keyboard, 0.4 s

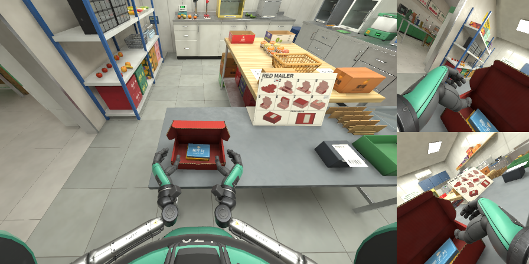R 106 478 296, -30 24 92, 90 -24 36, 39, tips 15 20 124, 20 74 125, 5 74 126, -13 74 122, -28 77 109. L -111 477 301, 33 21 92, 88 27 -38, 39, tips 15 -20 124, 21 -74 125, 4 -74 125, -13 -74 122, -28 -76 109. Base. Head -1 45. Camera 587, 0 74 67, 100 0 0

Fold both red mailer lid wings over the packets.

R> d41 r20 s34 L> a44 r20 s33
